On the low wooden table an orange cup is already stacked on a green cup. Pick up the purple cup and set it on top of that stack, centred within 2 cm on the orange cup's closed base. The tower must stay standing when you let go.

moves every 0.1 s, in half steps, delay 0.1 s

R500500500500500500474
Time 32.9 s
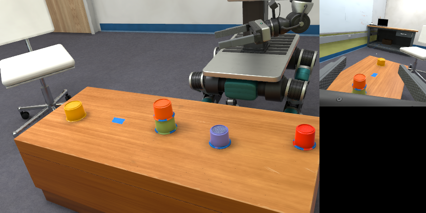C529 R539601536401510504505505600128e629510552

R502512489502498497500
R505530474503492492500
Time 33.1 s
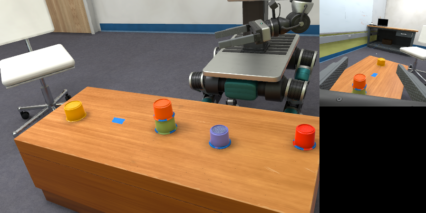C529 R539601536401510504505505600109e629510552

R508560451504486483500
R511588431506478476500
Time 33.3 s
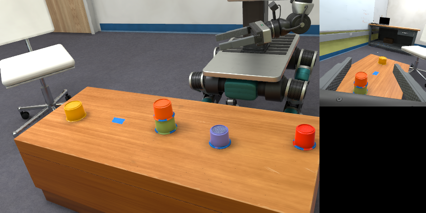C529 R540604533401513502503504600102e629511551

R512608415508474469500
R514616409509472468500
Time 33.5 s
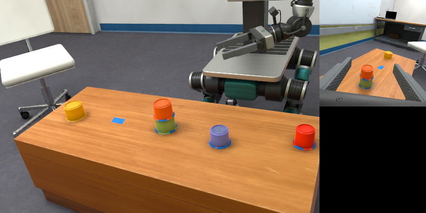C529 R541612527402520496497502600102e628513550

R514620409509472468500
R513622411510470466500
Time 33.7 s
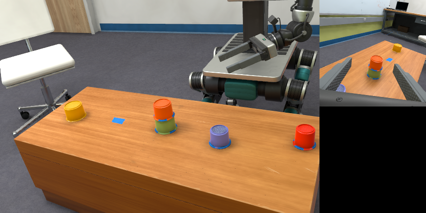C529 R542622519405529489489500599102e626517549

R509624413508470465500
R504626417508470465500
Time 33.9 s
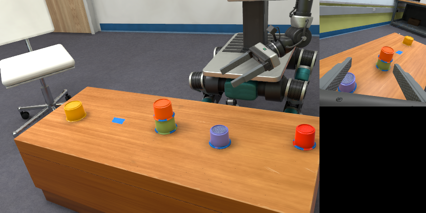C529 R543633512409538482480498598102e624521548

R498626425507472467500
R493622434509472468500
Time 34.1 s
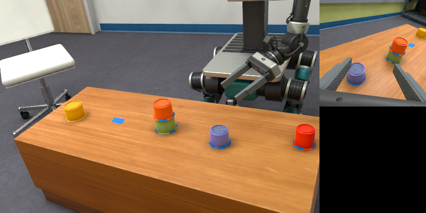C529 R543644504415548476472498596102e621525546

R489604450508476472500
R487580468505480477500
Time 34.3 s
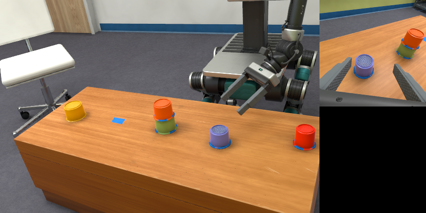C529 R542654499422555471465499594102e617531545

R490550482
hold
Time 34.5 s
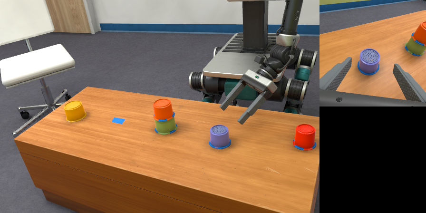C529 R541661496427561468460499592102e613535544

hold
hold
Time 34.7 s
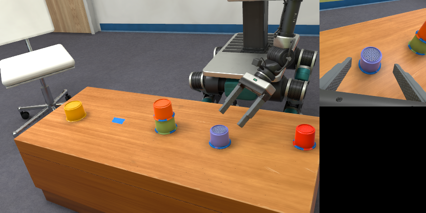C529 R541662496428562467459500591102e612537544

hold
R497502498
R480516490
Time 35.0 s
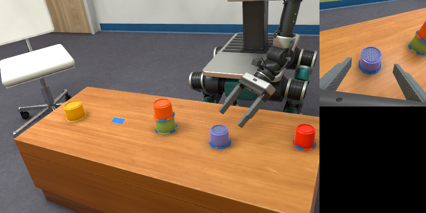C529 R541662496429562467459500591102e612537544

R463534481
R441552474
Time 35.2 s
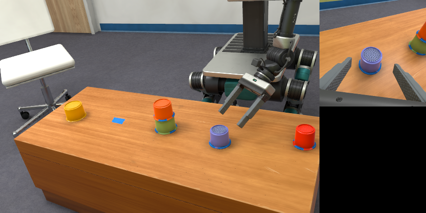C529 R540663495429562467458500591102e611537544

R431562467501498498500
R432560468
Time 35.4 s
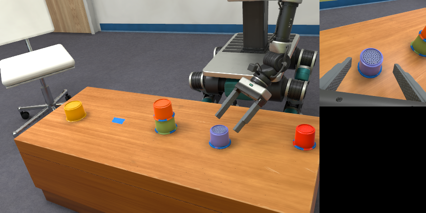C529 R535667493428562468459500591102e608542544

R442550472
R461536479
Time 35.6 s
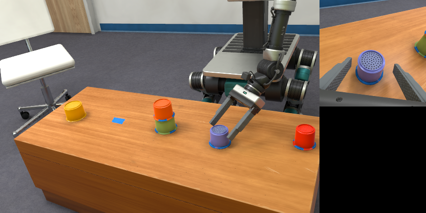C529 R529673490429562468458499591102e602549544

R474524485
R487512491
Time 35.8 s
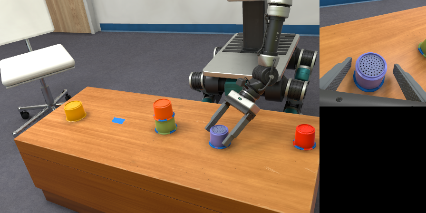C529 R525676488429562468458499591102e598553545

hold
hold
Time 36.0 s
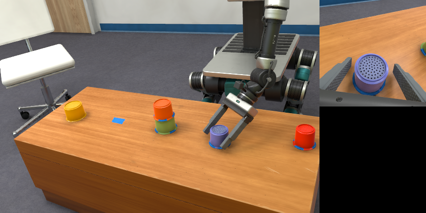C529 R523678487429562467458500591102e596555545

R500500500500500500461
hold
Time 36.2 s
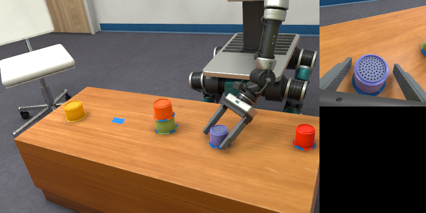C529 R523678487429562467458500591102e596556545

hold
hold
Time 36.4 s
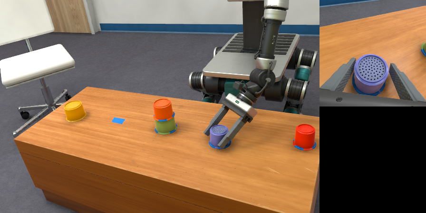C529 R523678487429562467458500591072e596556545

hold
hold
R499480502500500500495
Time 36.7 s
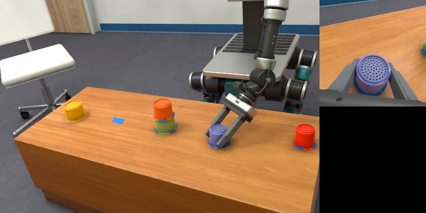C529 R523678487429562467458500591066e596556545

R495458504
R480424513499504502500
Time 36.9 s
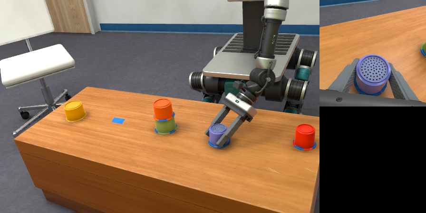C529 R523676487429562467458500591066e596555545

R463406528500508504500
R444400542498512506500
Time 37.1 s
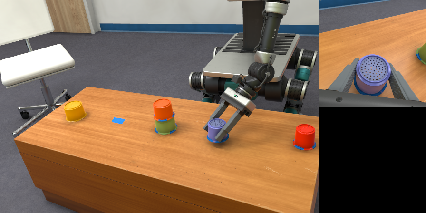C529 R521670488429562468459500591066e597550544

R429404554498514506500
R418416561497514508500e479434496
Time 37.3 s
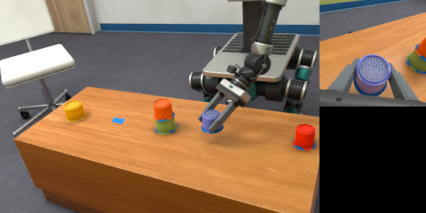C529 R517661492427561469462500592066e598542543

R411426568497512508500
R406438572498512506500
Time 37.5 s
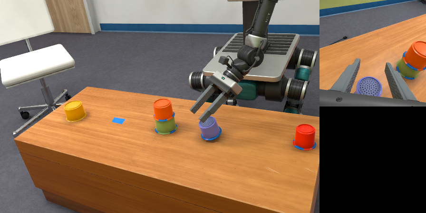C529 R509654497424559472465500594061e597535542

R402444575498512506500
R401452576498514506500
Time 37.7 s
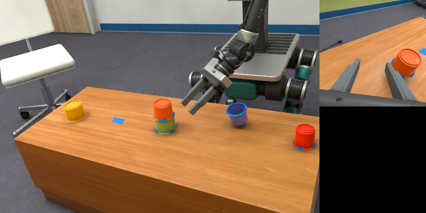C529 R501648504422557474468500595061e594531542

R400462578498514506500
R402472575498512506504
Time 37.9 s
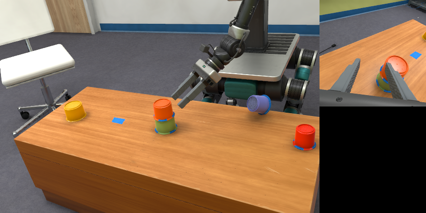C529 R493644510420556477472500596061e590528543

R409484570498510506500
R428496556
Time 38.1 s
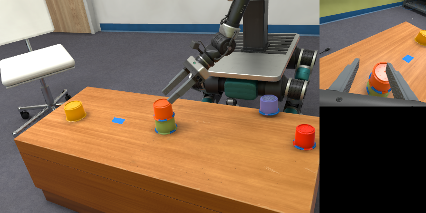C529 R484642516419554479475500597065e585527543

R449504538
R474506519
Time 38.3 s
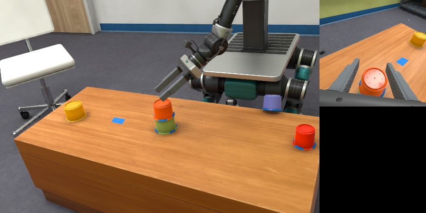C529 R478642521418553481477500597065e580527544

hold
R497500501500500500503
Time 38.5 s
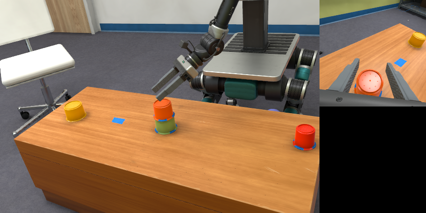C529 R476642523418553481477500597065e577528545

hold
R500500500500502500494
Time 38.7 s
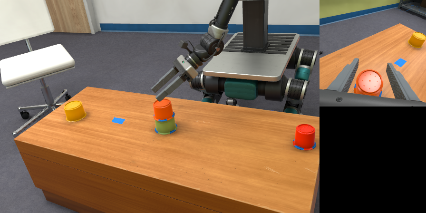C529 R476642523418553481477500597068e577528545

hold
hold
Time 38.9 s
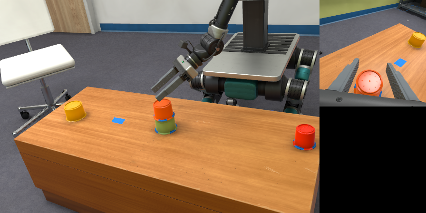C529 R475642523417553481478500597062e577528545

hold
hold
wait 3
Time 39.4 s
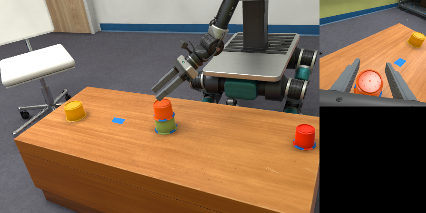C529 R476642523417553481478500598062e577528545

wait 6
R515498507498502496540
R531496511493508493500
R553496518486516484500
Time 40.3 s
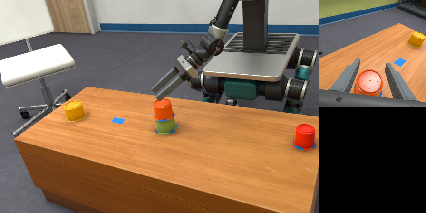C529 R476642523418553482478500598064e577528545

R566498519481522478500
R576500518477526473500e510440507
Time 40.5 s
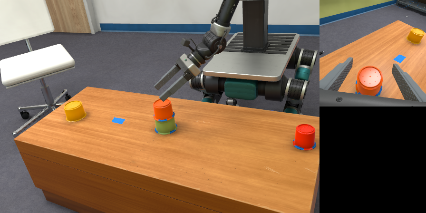C529 R480642524419556483482504598102e578524545

R579504518477530473500e512444508
R581506514477532473500
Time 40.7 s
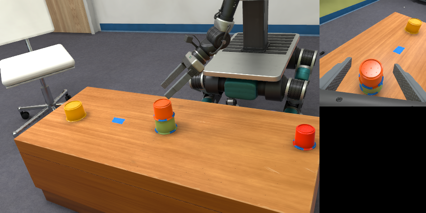C529 R486642526422561485490512599102e578519545

R581508512479532474500
R581508512479532474500
